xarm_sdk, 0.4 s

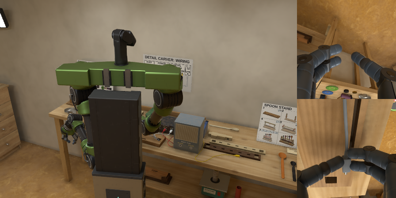R 633 94 917, -4 14 -99, -98 17 6, 5, tips 0 -12 127, 12 10 130, -12 11 130. L 327 451 987, 31 3 -95, -9 100 0, 15, tips 0 17 145, 12 -16 146, -12 -16 146. Base. Camera -1168 -281 2030, 90 12 -42, 13 -99 0
right.set_servo_cartesian([633.2, 93.9, 917.4, 176.4, 7.5, -100.2])
right.set_gripper_position(37)
right.move_thumb(0.0, -12.0, 127.3)
right.move_index(11.5, 9.6, 129.6)
right.move_middle(-11.5, 11.4, 130.4)
left.set_servo_cartesian([326.8, 450.5, 987.0, -179.9, 18.2, -174.8])
left.set_gripper_position(103)
left.move_thumb(0.0, 16.6, 145.1)
left.move_index(11.5, -15.9, 146.4)
left.move_middle(-11.5, -15.6, 146.4)
base.move(0.0, 0.0, 0.0)

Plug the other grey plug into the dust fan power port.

right.set_servo_cartesian([628.0, 104.1, 976.2, 176.7, 14.8, -102.4])
right.set_gripper_position(0)
right.move_thumb(0.0, -2.9, 121.9)
right.move_index(11.5, 2.8, 125.2)
right.move_middle(-11.5, 1.9, 125.6)
left.set_servo_cartesian([326.7, 450.4, 987.0, -179.9, 18.2, -174.8])
left.set_gripper_position(107)
left.move_thumb(0.0, 16.8, 145.2)
left.move_index(11.5, -15.6, 146.3)
left.move_middle(-11.5, -16.1, 146.3)
